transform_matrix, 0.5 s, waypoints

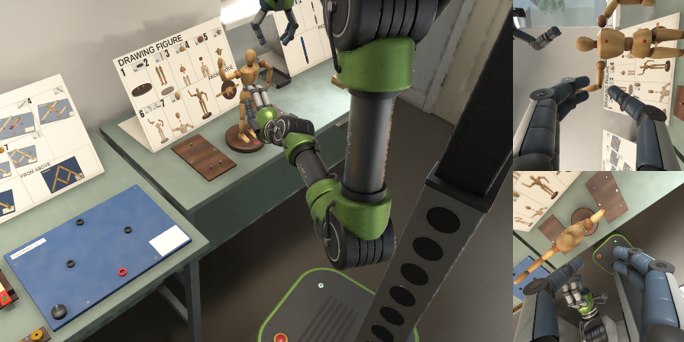R 481 -164 369, -2 -1 -100, -64 -77 2, 42, tips 0 -30 145, 12 29 147, -12 29 147. L 453 -23 267, 87 -49 9, 13 4 -99, 25, tips 0 22 146, 12 -21 146, -12 -21 147. Base. Camera -132 820 990, 39 -60 -70, -81 -59 6
right matrix: 0.767 -0.641 -0.017 0.481 -0.642 -0.767 -0.010 -0.164 -0.007 0.019 -1.000 0.369; gripper: 0.042; thumb: 0.000 -0.030 0.145; index: 0.012 0.029 0.147; middle: -0.012 0.029 0.147
left matrix: -0.481 0.127 0.868 0.453 -0.871 0.045 -0.489 -0.023 -0.101 -0.991 0.089 0.267; gripper: 0.025; thumb: 0.000 0.022 0.146; index: 0.012 -0.021 0.146; middle: -0.012 -0.021 0.147
base: 0.000 0.000 0.000

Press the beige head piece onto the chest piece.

right matrix: 0.767 -0.641 -0.024 0.463 -0.641 -0.767 -0.013 -0.176 -0.011 0.025 -1.000 0.370; middle: -0.012 0.030 0.147
left matrix: -0.480 0.126 0.868 0.453 -0.871 0.045 -0.489 -0.023 -0.101 -0.991 0.088 0.267; thumb: 0.000 0.022 0.145
